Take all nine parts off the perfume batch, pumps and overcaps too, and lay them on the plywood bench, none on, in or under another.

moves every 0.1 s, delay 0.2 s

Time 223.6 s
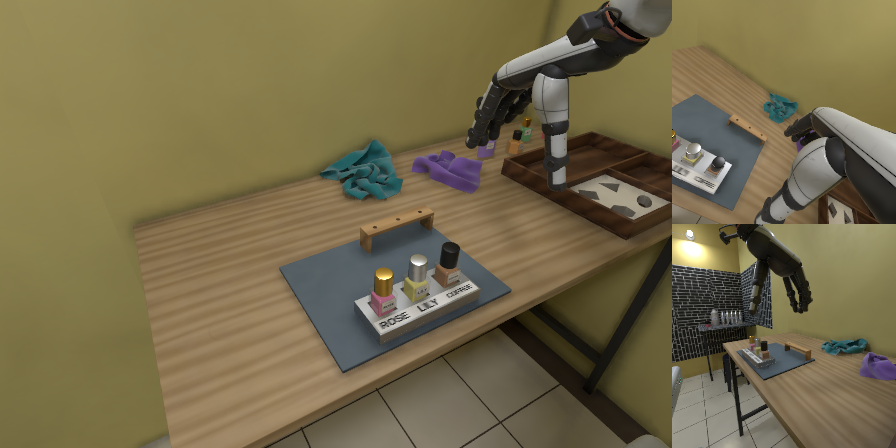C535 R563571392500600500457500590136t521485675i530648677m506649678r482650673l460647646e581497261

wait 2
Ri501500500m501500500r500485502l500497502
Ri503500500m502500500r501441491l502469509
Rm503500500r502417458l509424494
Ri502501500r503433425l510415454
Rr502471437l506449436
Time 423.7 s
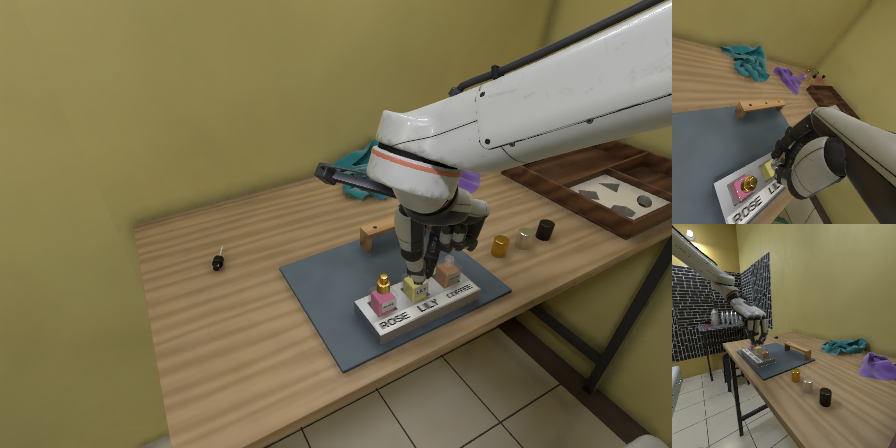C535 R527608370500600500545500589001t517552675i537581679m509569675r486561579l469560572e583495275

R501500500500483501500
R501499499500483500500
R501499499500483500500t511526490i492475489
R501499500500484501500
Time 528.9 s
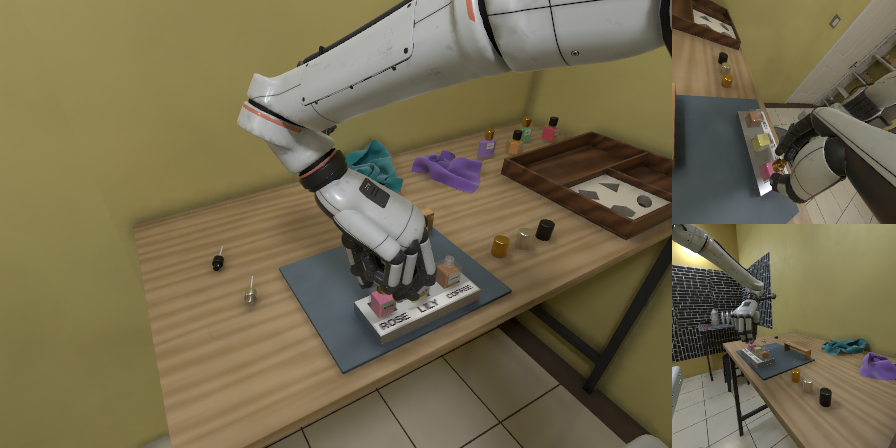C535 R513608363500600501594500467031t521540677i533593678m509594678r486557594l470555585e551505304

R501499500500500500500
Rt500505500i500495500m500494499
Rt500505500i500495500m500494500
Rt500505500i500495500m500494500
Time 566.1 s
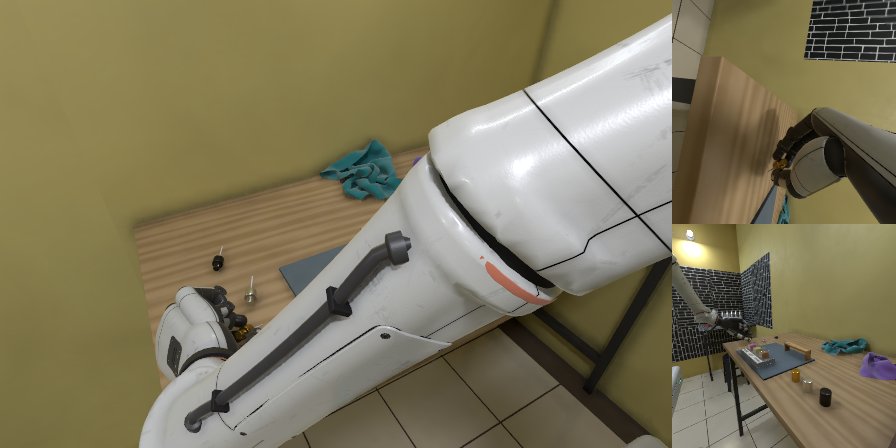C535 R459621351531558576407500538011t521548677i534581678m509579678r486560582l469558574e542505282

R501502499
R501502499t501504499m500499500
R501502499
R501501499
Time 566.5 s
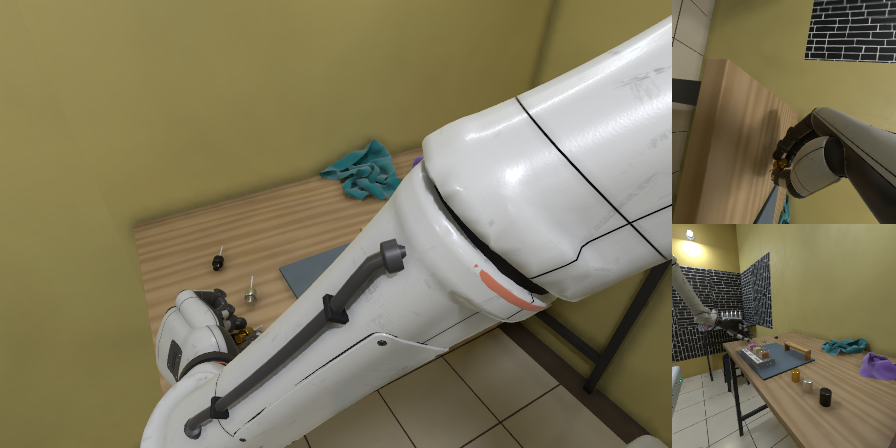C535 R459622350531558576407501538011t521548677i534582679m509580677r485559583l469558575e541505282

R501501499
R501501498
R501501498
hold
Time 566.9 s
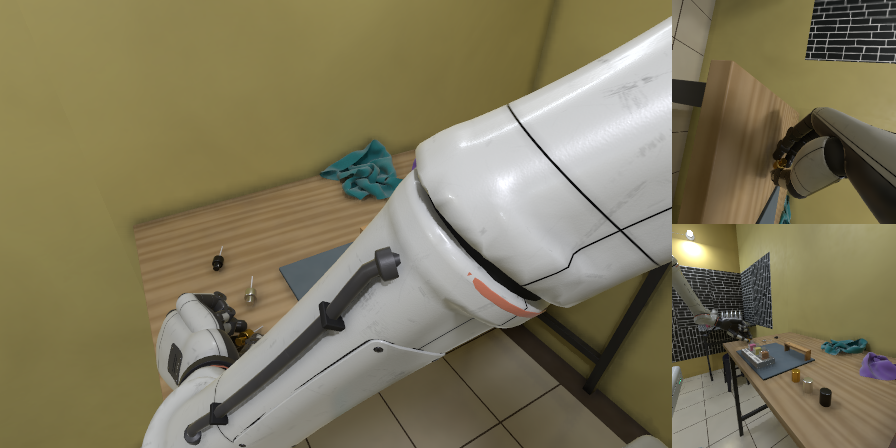C535 R459623350531558576407500538011t521548677i534582679m509579677r485559583l469558575e540506282

R500500500
hold
hold
Rt500504499i499496499
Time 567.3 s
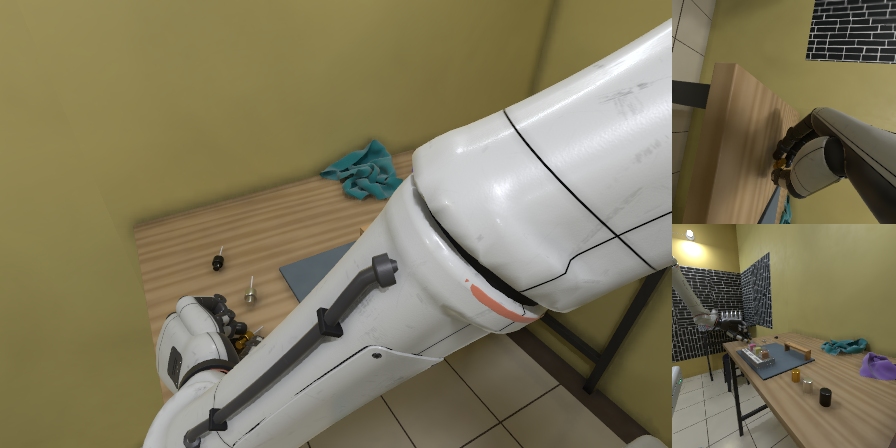C535 R459624349531558576407500538011t521548677i534582679m509579677r485559583l469558575e540506282

Rt500501500i500499500
Rt500499500i500501500m500501500
Rt500499500i500502500m500502500
Rt500498500i500503500m500503500
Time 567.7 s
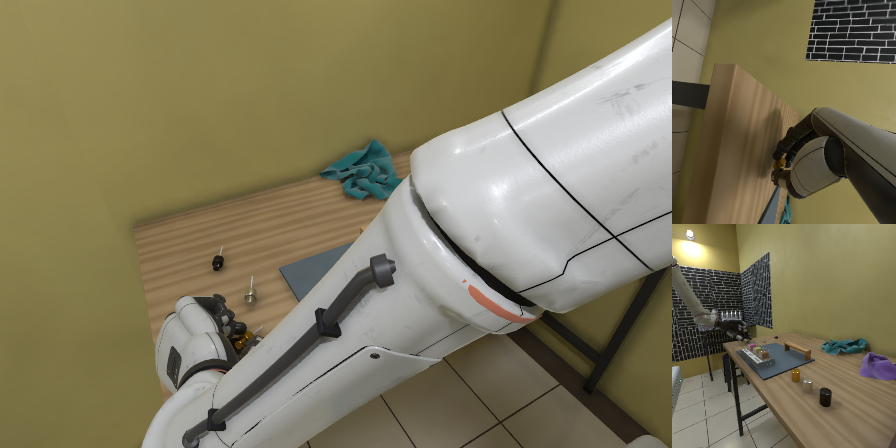C535 R459624349531558576407500538012t521547677i534581679m508579677r485559583l469558575e540506282

Rm500503500
Ri500502500
Ri500502500
Ri500504500m500502500
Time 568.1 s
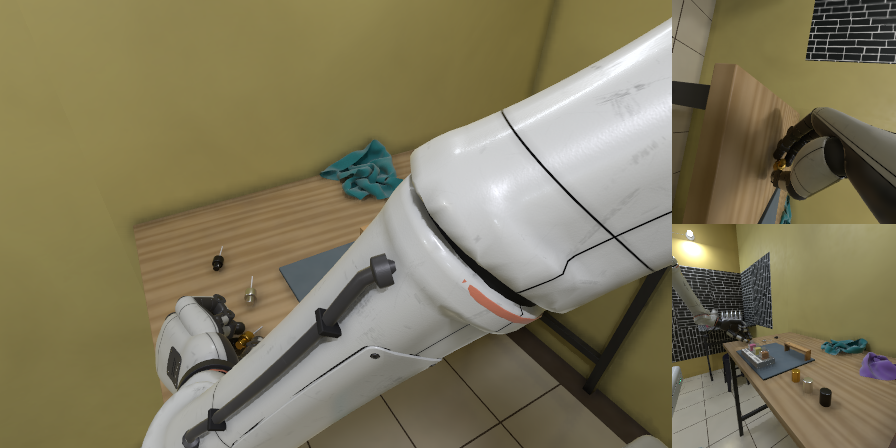C535 R459624349531558576407500538017t521545677i534583678m508582677r485559583l469558575e540506282

Ri500504500
hold
Ri500501500
R501498500t500498500i500502500m500503500r500500501l500500501
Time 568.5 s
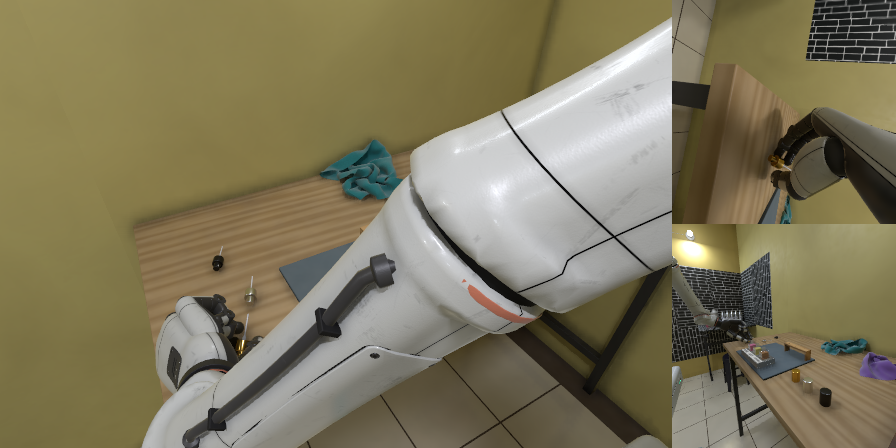C535 R459624349531558576407500538020t521545677i534587678m508584677r485559583l469558575e540506282

Rm500504501r500498504l500500503
Rm500504501r501497505l500500504
Rt501500500r501497505l500500504
Rt501499500i500502500m500503500r500500503l501500502
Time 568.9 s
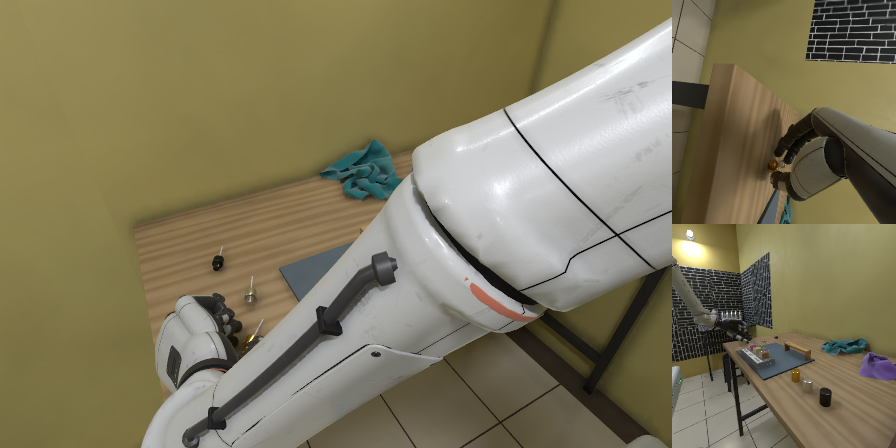C535 R459624349531558576407501538024t521543677i534589678m509588678r486558586l469557577e540506282

Rr500500503l501500502
Rr500500503l501500502
Rr500500503l500500502
Rt500498500i500502500m500502500r500501502l500499502
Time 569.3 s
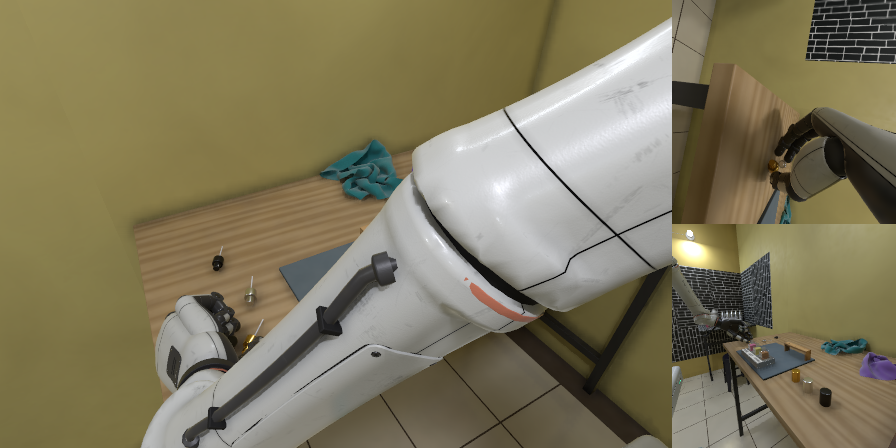C535 R459624349531558576407501538027t521542677i534591678m509591678r486556591l469557581e540506282

Rr500501502
hold
Rl501499501
Rt500498500i500501500m500502500
hold
Ri500501500
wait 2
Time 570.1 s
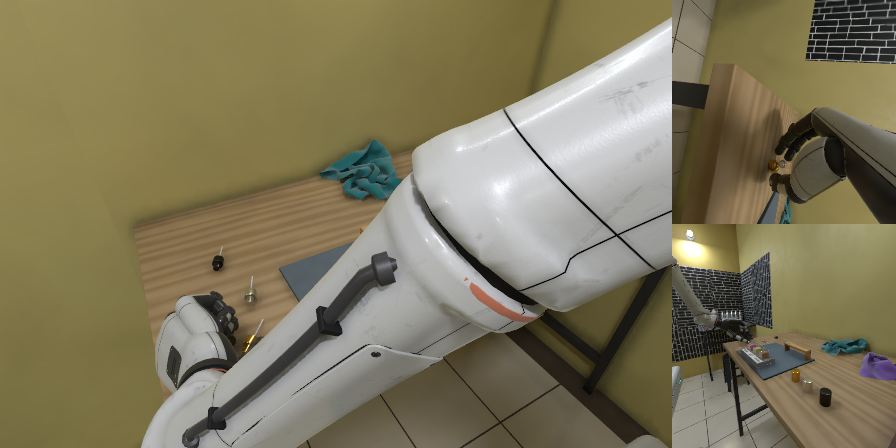C535 R459624349531558576407500538034t521539677i534594678m509595678r486557594l470556584e540506282

hold
R500492500499501500500
R500484500497503501500t500499500i500501500m500501500
R501475500496505502500
R502469501495506502500t500498500i500502500m500501500
R504470502493507504500m500501500
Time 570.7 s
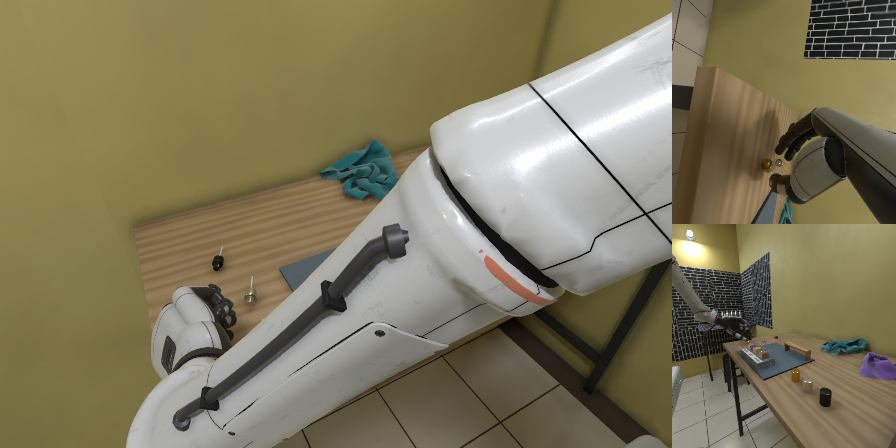C535 R459619349533560573409501540035t521538677i534595678m509595678r486557594l470556584e542505282

R507476503492508505500t500498500i500502500m500501500
R511482505492508506500t500498500m500502500
R513485507492508507500i500501500
R514488508491509507500t500498500i500502500m500502500
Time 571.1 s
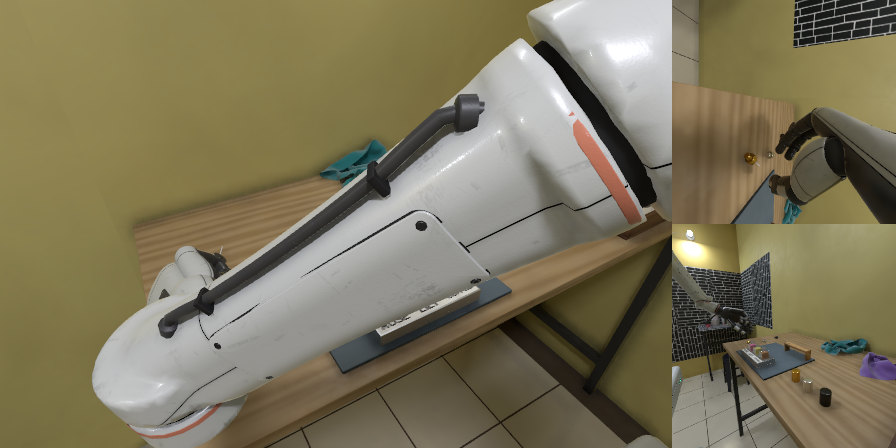C535 R461609349536569563413500550039t521536677i534597678m509597678r486557594l470556584e551501282

R514489507491509506500
R514489507491508507500t500498500i500502500m500502500
R514489507492508507500
R515489507491509507500t501497500i500502500m500502500
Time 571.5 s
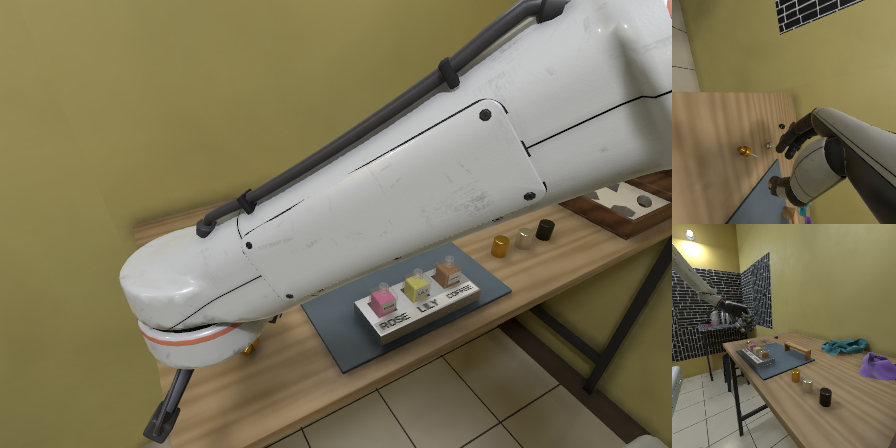C535 R466604352535580548421498561043t521534677i534599678m509599678r486557594l470556584e559498282

R515489507491509507500
R515489508491508507500t500497500i500502500m500502500
R516490508492508507500
R520491507492508507500i500502500m500502500
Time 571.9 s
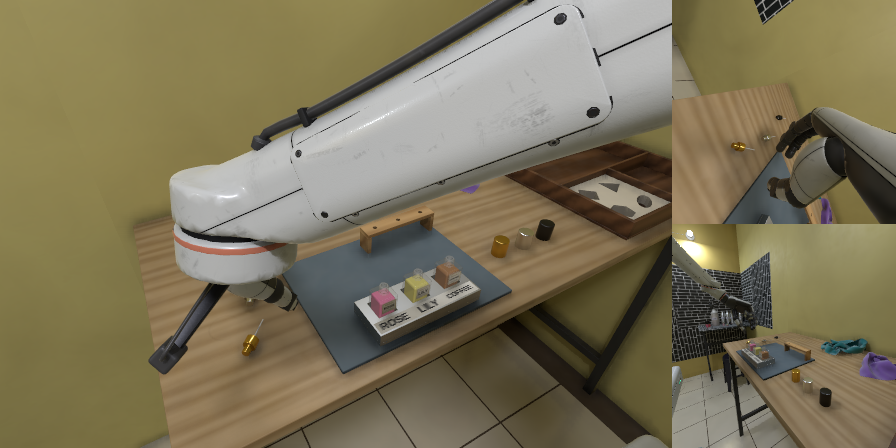C535 R472601354531590532429499570048t522532677i534601678m509601678r486557594l470556584e567497282

R525493507493507507500t500499500
R530495509494506507500
R533497509495506507500t500499500m500501500
R534498508495506507500
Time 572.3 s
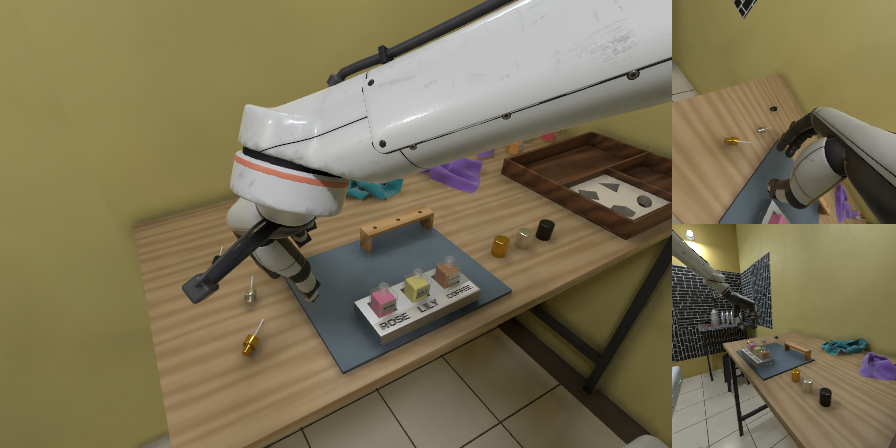C535 R481598356523596519437500578052t521530677i534603678m509603678r486557594l470556584e576496280

R535499508495505507500
R535500509495505507500
R535499509495506507500t500499500i500501500
R535498509495506507500
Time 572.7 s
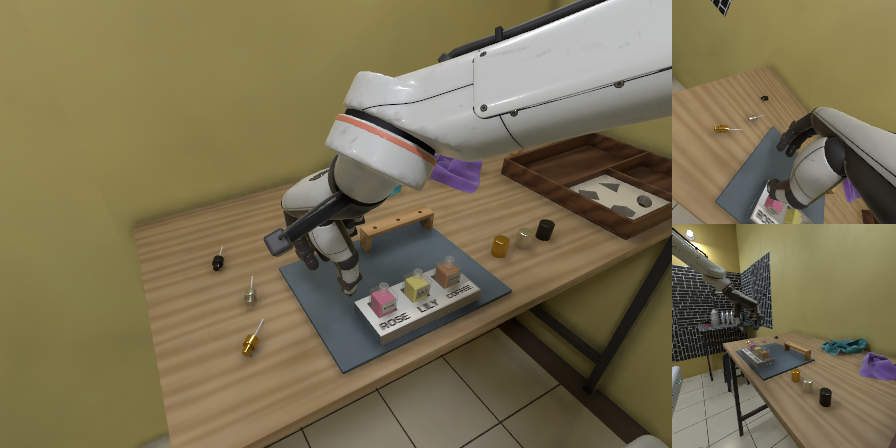C535 R497598359511599508444499583053t521529677i534603678m509604678r486557594l470556584e589496271

R535499508495505506500
R529505506496504505500
R521512505497503504500
R511515503
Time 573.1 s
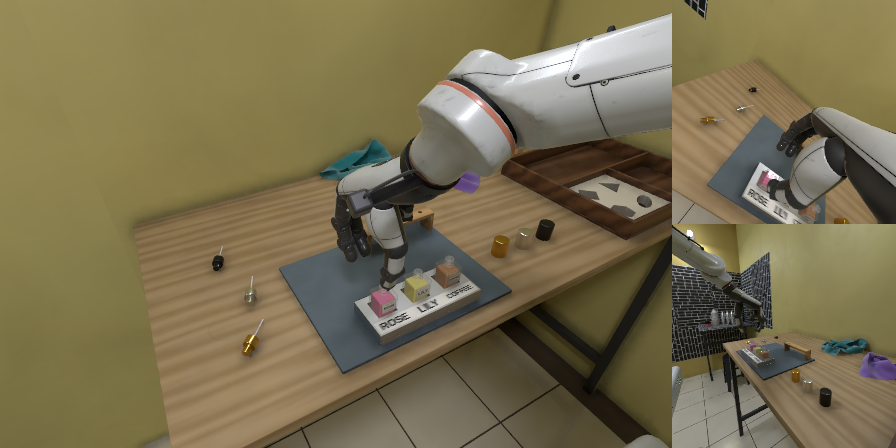C535 R509598362502600501450500587054t521529677i534604678m509604678r486557594l470556584e594497264

R504513501
R500507500
R500502500
hold
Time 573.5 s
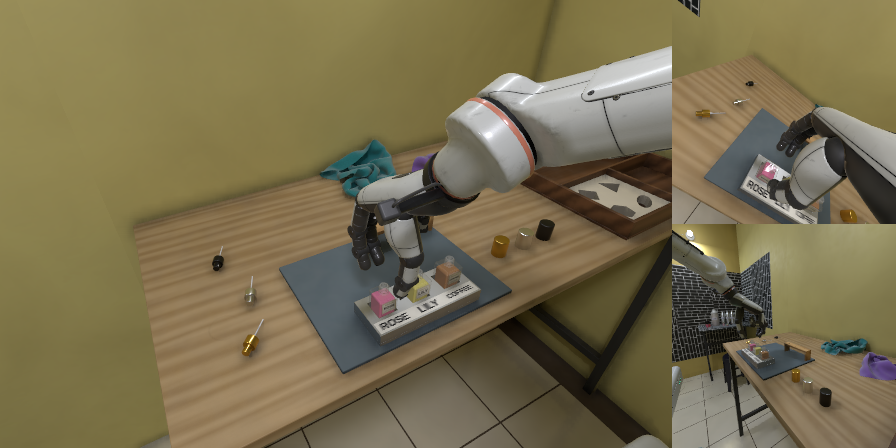C535 R513603363500600499452501588054t521529677i534604678m509604678r486557594l470556584e593497262

hold
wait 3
R500500501
hold
hold
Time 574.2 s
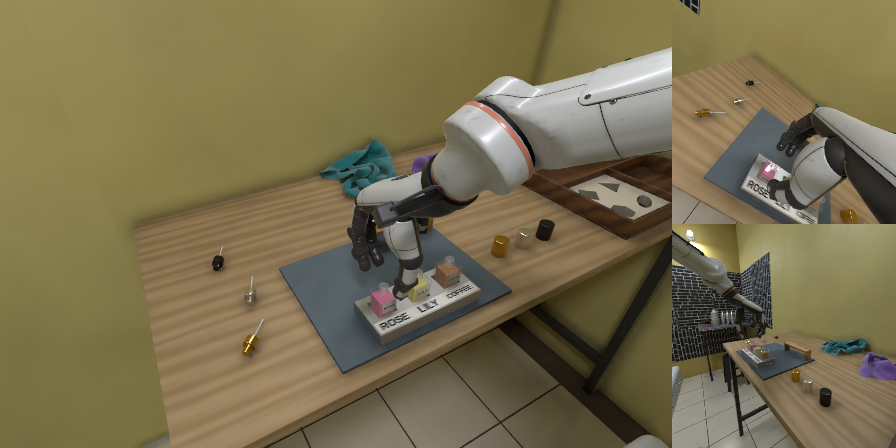C535 R513604363500600499452500588054t521529677i534604678m509604678r486557594l470556584e593497263

hold
R501502499
R501505499t500501500i500499500m500499500
R501509499500501500500
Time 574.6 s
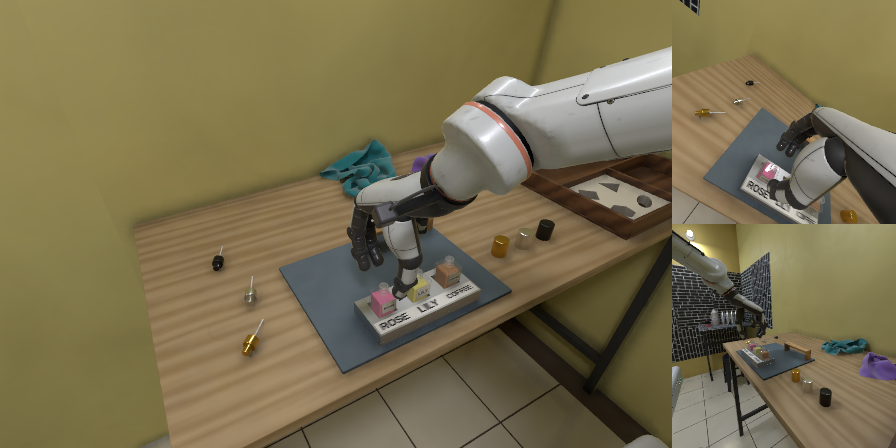C535 R512604363500600499452500588054t521529677i534604678m509604678r486557594l470556584e593497263

R501512500i500498500
R501514500t500501500m500499500
R501514499
R501513499t500505499i500497499m500498499r500500498l500500499
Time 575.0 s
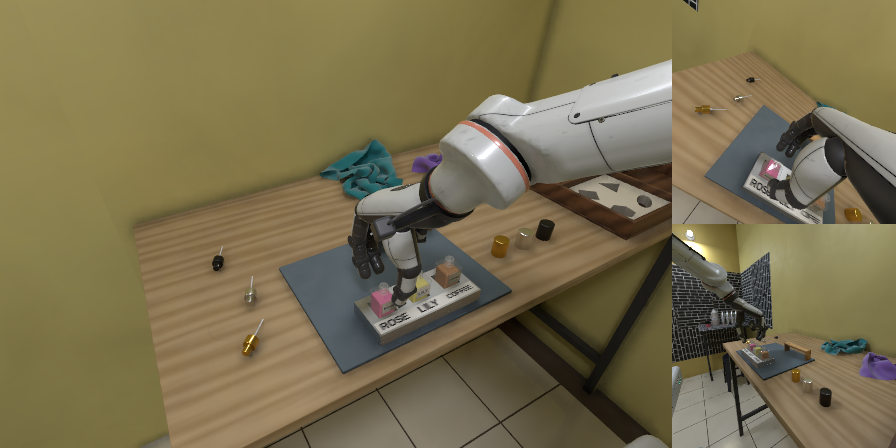C535 R513608363500600499453500588052t521530677i534603678m509603678r486557594l470556584e592497264

R500512499t500501500i500498500m500499500r499500500l500500501
R500509500t500503500i500497500m500498500r500500499l500500499
R501506500t500499500i500501500m500499500r500500501l500500501
R501502501i500501500
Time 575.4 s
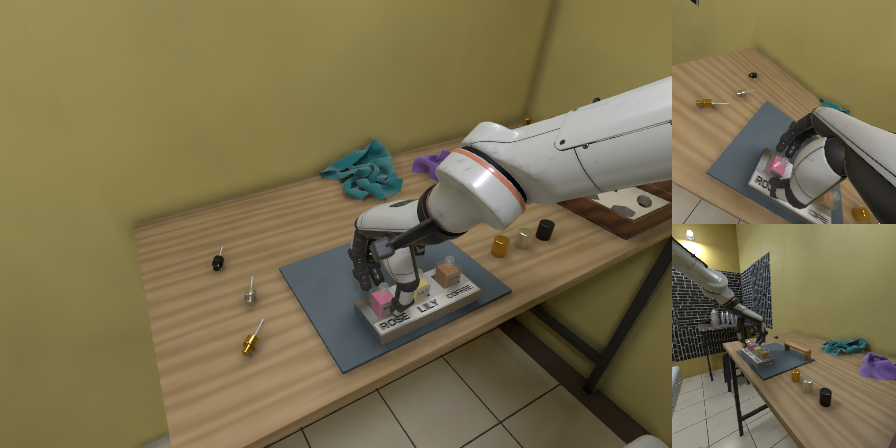C535 R512614362500600499453501588047t521532676i534600678m509601678r486557594l470556584e590496267

Rt500499500
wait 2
R502500500t500501500i500499500
R503500500t500505499i499497499m500498499r500501498l501500498
Rt500505500i500495500m500496500r500500499l501500500
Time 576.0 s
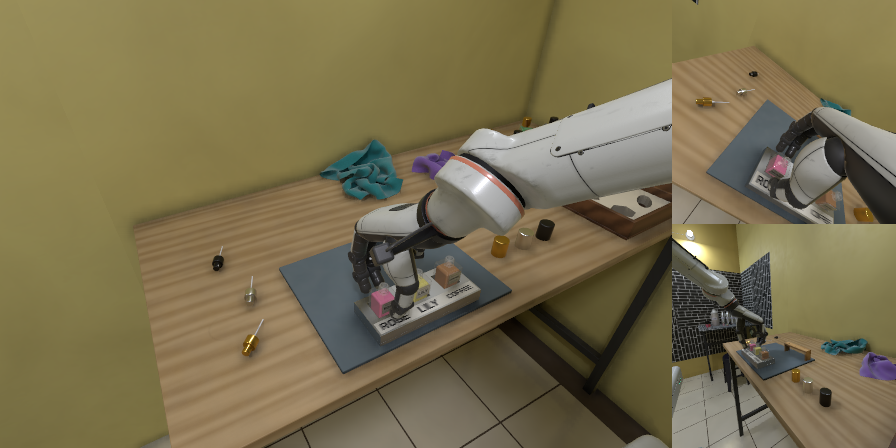C535 R513615363500600499453500588047t521532676i534601678m509600678r486557594l469556585e589496268

Ri500495500
Rt500502501m500497501r500500501
Rt500503500i500495500m500496500
Rt500504500i500495500m500495500
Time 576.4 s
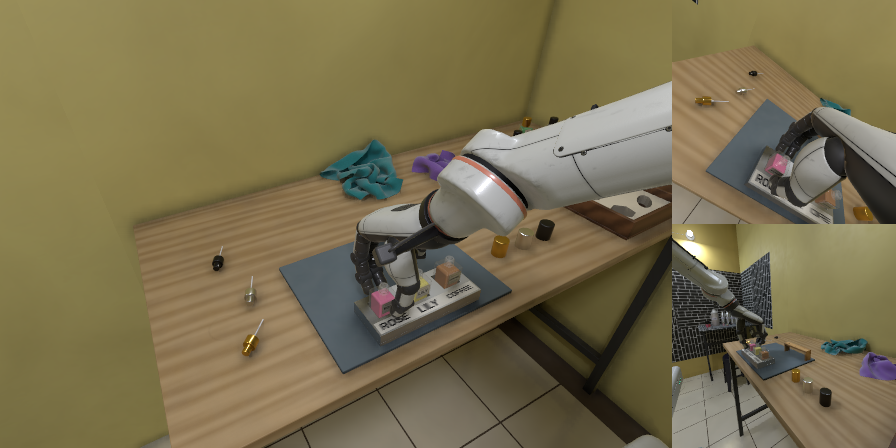C535 R513615363500600499453500588039t521537676i534596678m509597677r486557593l470556584e589496268

Rt500505500i499500500m500495500
R501500500500501500500i500501500m500501500
Rt500501499i500497499m500499499
Rt500504499i500493499m500496499r500500497l500500498
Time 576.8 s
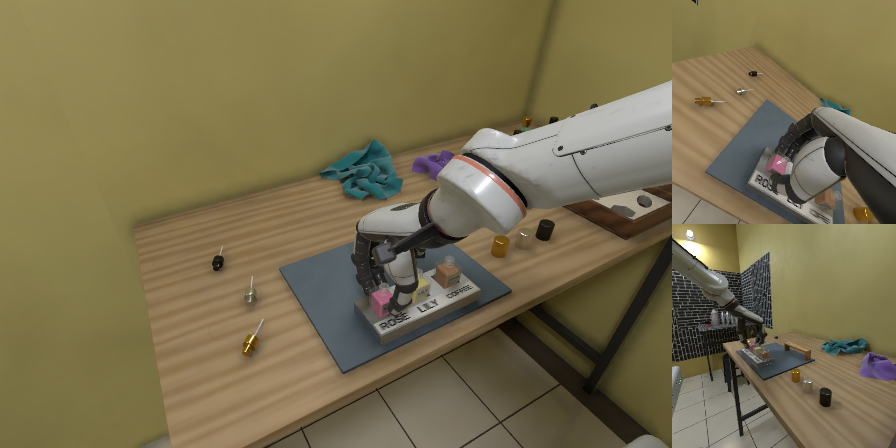C535 R513615363500600500453500588032t522540677i534593678m509593678r486557594l470556585e589496268

Rt500508498i499492498m500493498r500500496l501500496
Rt501510497r500500496
Rt501511497i499493498r500500496l501501496
Rr500500496l501501496
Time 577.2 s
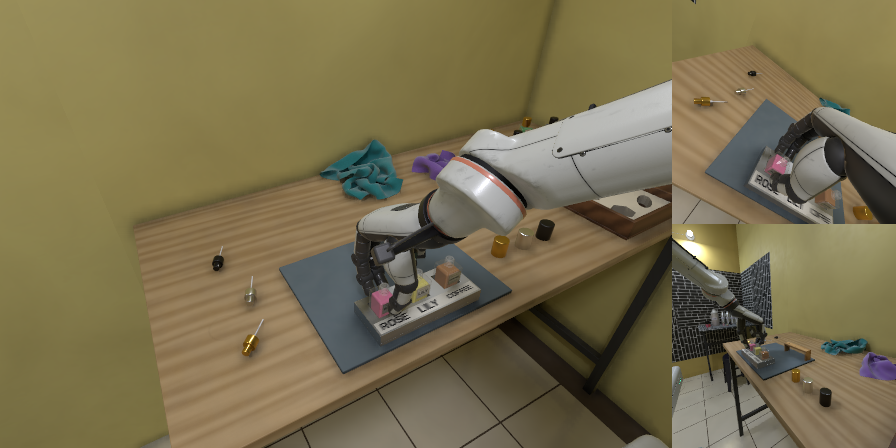C535 R513615363500600500453500588030t521541676i534592678m509592678r486557591l470556582e589496268

Rt501510498r500500496
Rr499501496l500501497
Rr499501496l500500497
R501499499r500501496l500501497
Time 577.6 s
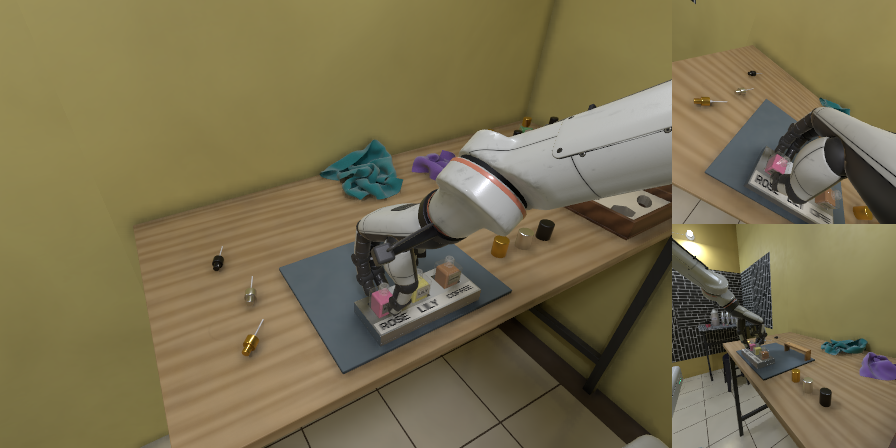C535 R513615363500600500453500588029t522541676i534592678m509592678r487557586l471557578e589496268

R501497499
R500495499r500502498l500501498
R500493499
R500493498r499502498l500501499
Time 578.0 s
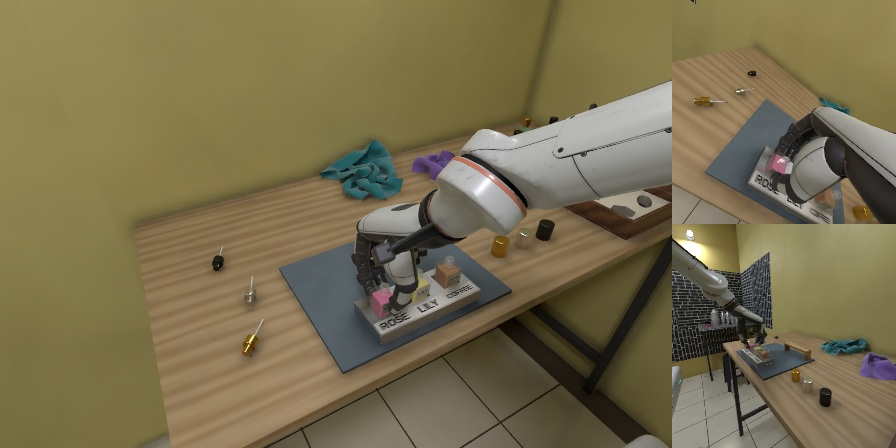C535 R513615363500600500453500588029t522541676i534592678m509592678r486558582l470558574e590496267

R500493499
R500494499
R501494499
R501493500
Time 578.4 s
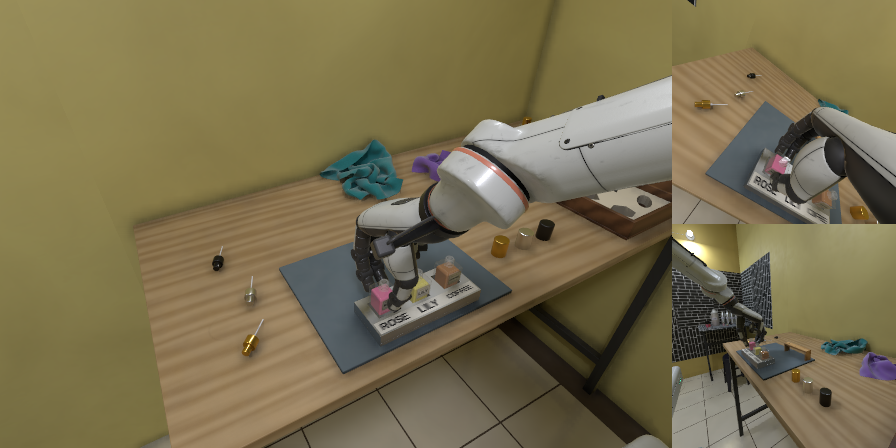C535 R513612362500600500453500588029t521541676i534592678m509592678r486560580l469559573e591497266

R500493500
R500493500
R500494500
R500495500
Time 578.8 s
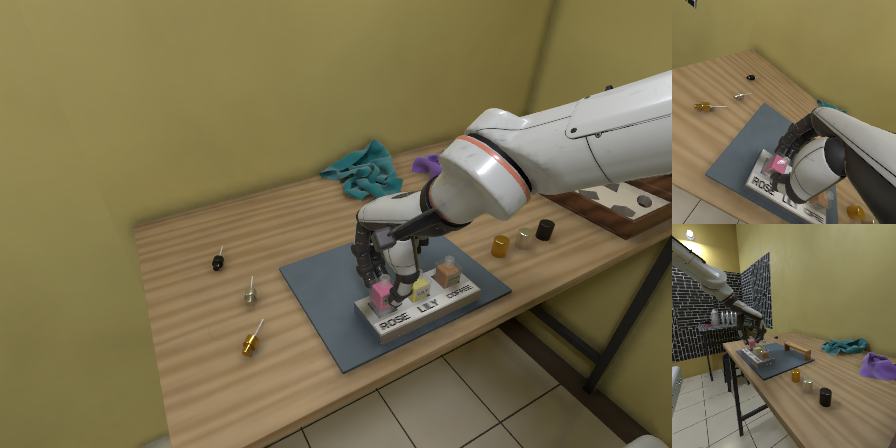C535 R513610362500600500453500588029t521541676i534592678m509592678r486560580l469559573e592497265

R500497500
hold
hold
R500495501
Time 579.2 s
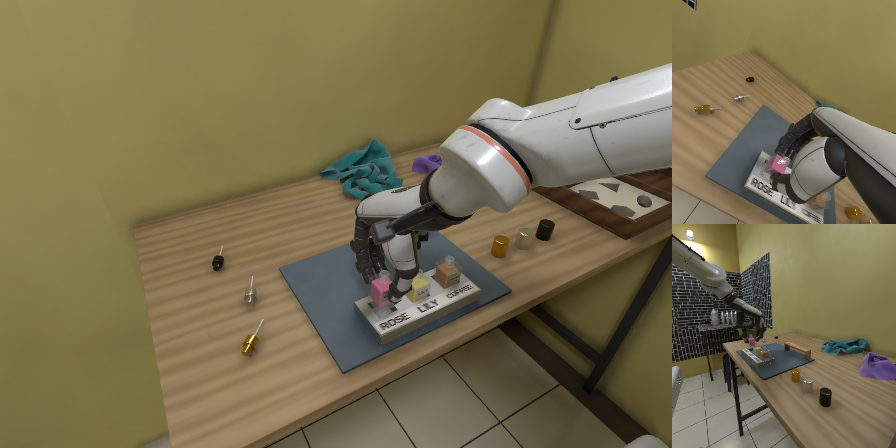C535 R513608362500600500453500588029t521541676i534592678m509592678r486560580l469559573e592497264

R500489502
R499482503
R498478503
R499478504
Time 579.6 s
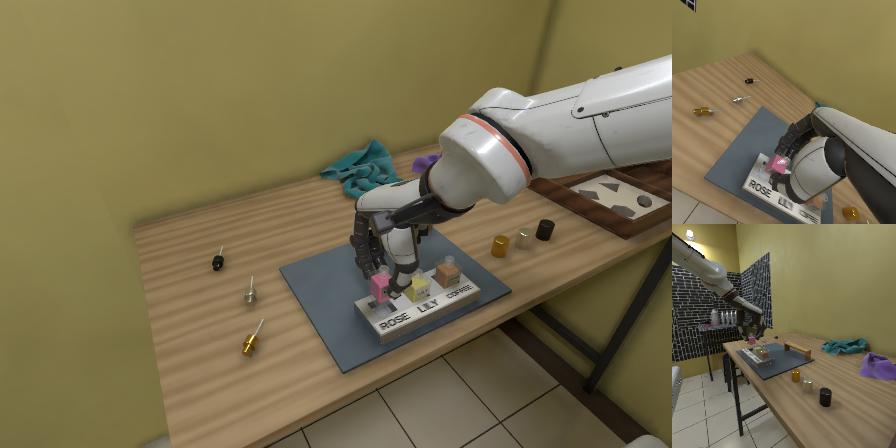C535 R512605363500600500453500588029t521541676i534592678m509592678r486560580l469559573e593497264

R501479506
R504484509
R507487512
R511493515
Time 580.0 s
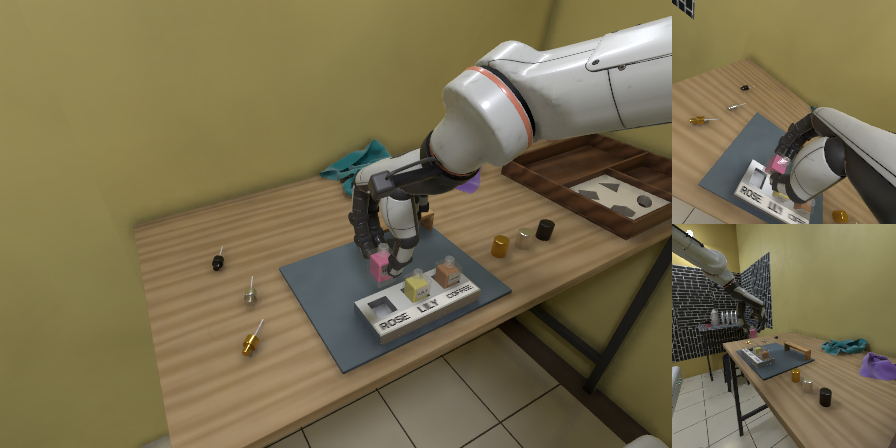C535 R512596365500600500453500589029t521541676i534592678m509592678r486560580l469559573e594498262

R514497517
R516500518
R517499518
R517499519
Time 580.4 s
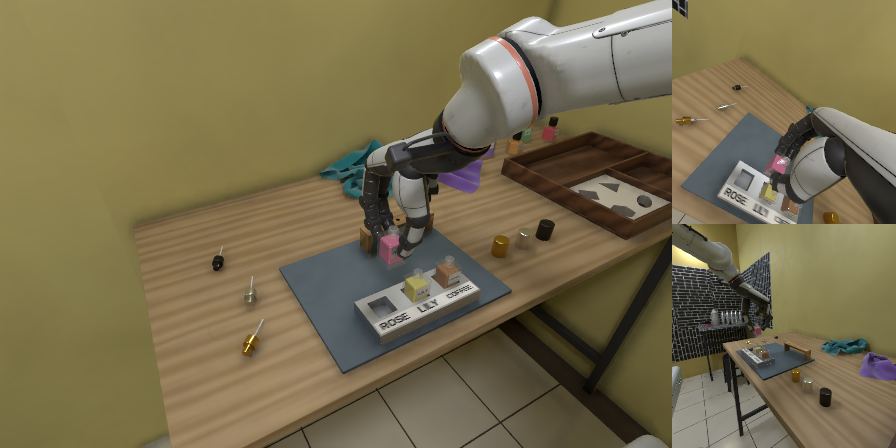C535 R517594372500600499453501588029t521541676i534591678m509592678r486560580l469559573e592497262

R516500519
R515500519
R516500519
R516501518
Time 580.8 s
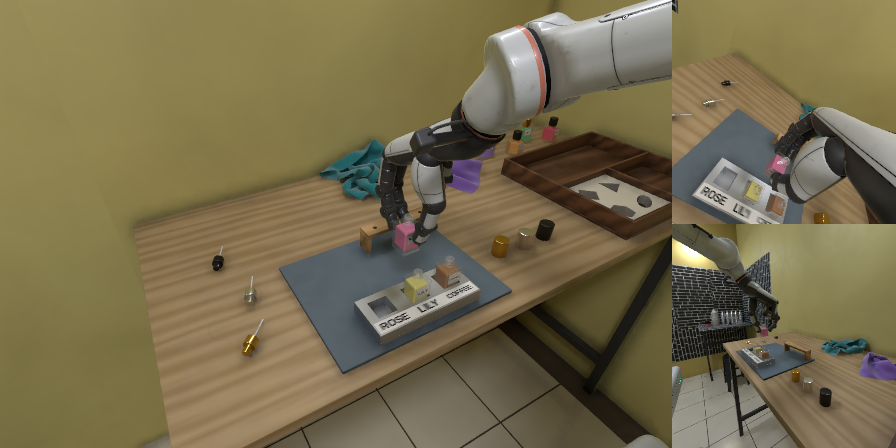C535 R524594380500600499453501588029t521541676i534591678m509592678r486560580l469559573e588497264

R516500518
R515500518
R515500518
R516500519
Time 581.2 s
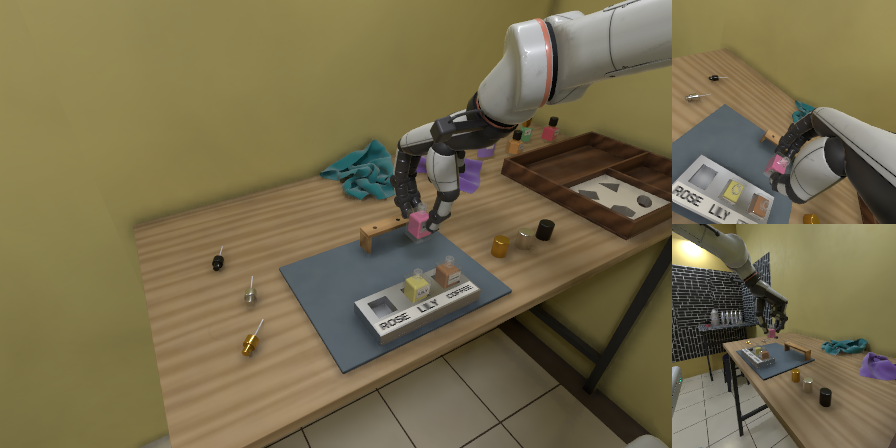C535 R531594388500600499453501588029t521541676i534592678m509592678r486560580l469559573e585496269

R517499519
R516500518
R515500517
R515500517
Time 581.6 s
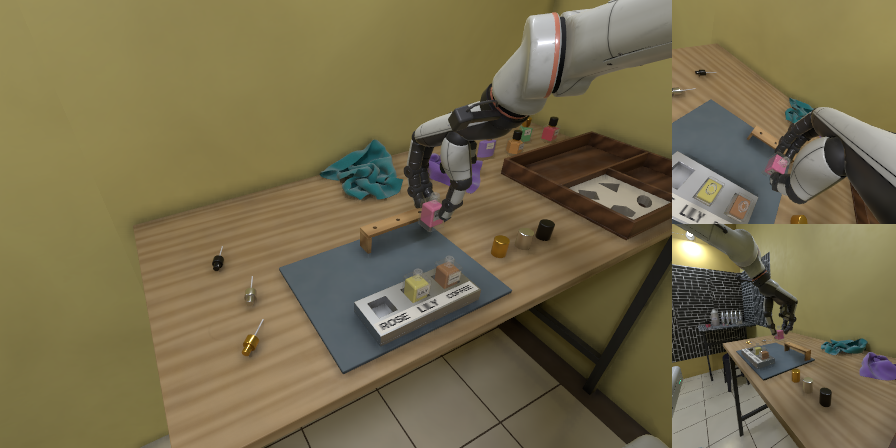C535 R538594396500600499453501588029t521541676i534592678m509592678r486560580l469559573e582495274

R516500517
R515501517
R515501518
R516500518
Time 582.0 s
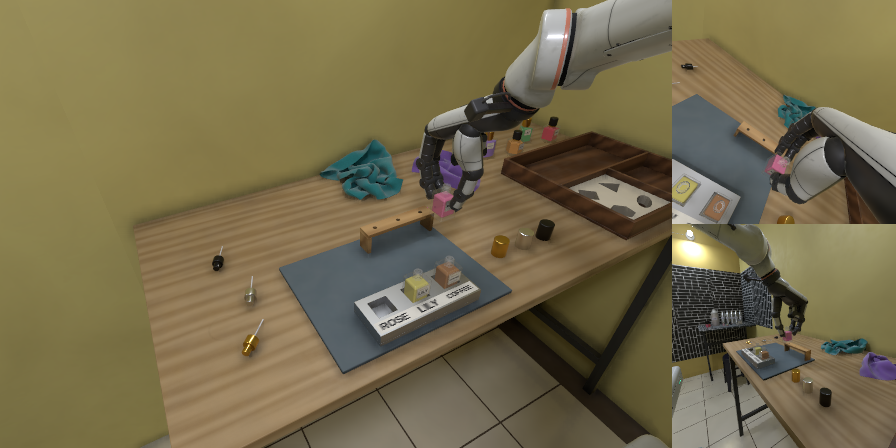C535 R544595404500600499453501588029t521541676i534591678m509592678r486560580l469559573e581495280

R517499517
R516499517i499494499r500502499
R515500518
R515500517
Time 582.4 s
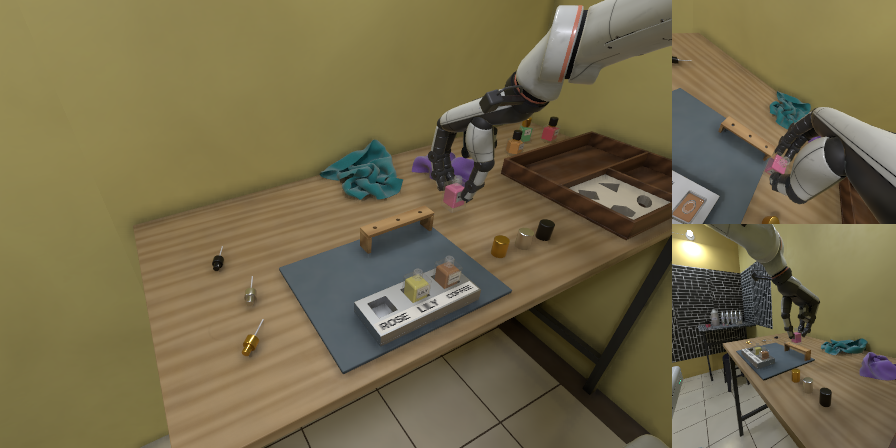C535 R551595412500600499453501588029t521541676i534591678m509592678r486560580l469559573e581496287

R516500517
R514501516
R513504516
R511508514
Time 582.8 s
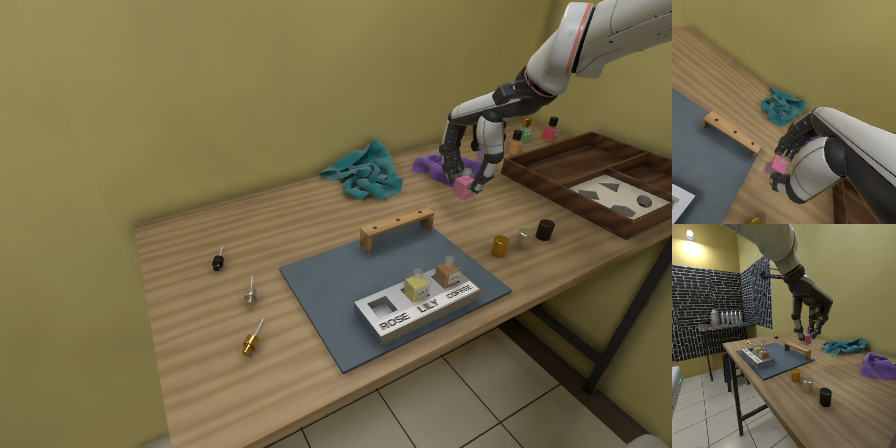C535 R558595419500600499453501588029t521541676i534592678m509592678r486561579l469559572e581497294

R510513512
R507517509
R505520506
R503521504
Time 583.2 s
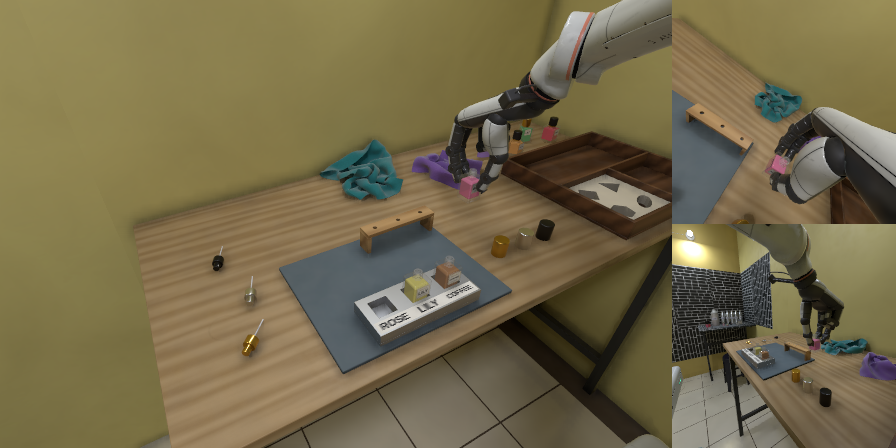C535 R562600425500600499453501588029t521541676i534592678m509592678r486561579l469559572e582499301

R501522503
R501522501
R501521499
R501516498
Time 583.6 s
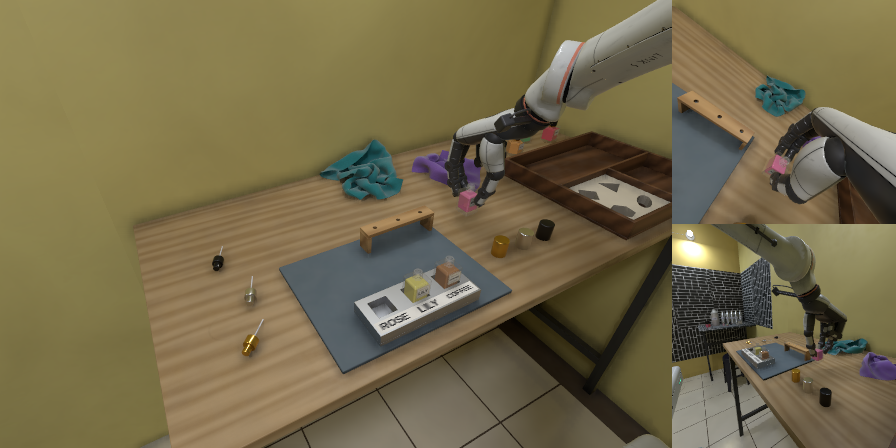C535 R563610428500600499453501588029t521541676i534592678m509592678r486561579l469559572e582501307

R500510499
R500504499
R500501499
hold
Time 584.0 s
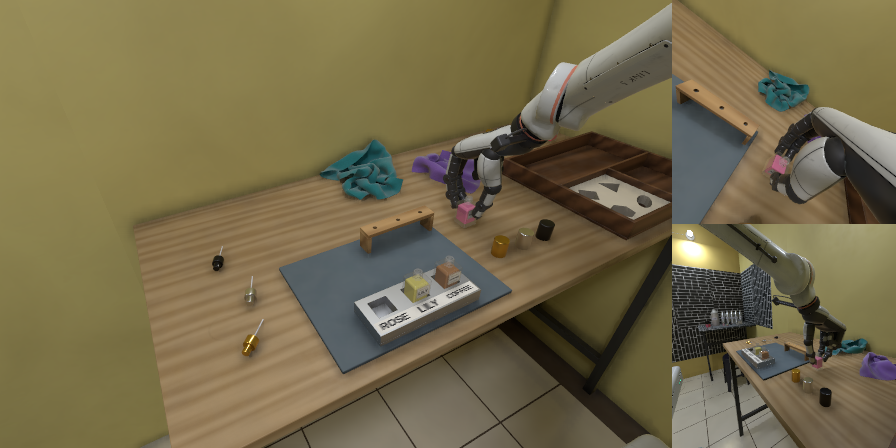C535 R564617428500600499453501588029t521541676i534592678m509592678r486561579l469559572e582502310

hold
hold
hold
R500498498
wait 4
